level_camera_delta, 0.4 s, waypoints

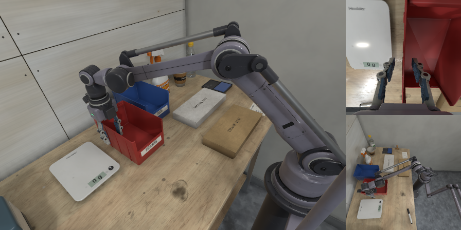R -249 457 496, 0 100 1, 63 -1 78, 44. Camera 552, -4 61 79, 100 6 0

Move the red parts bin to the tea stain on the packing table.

R500500500500500500460
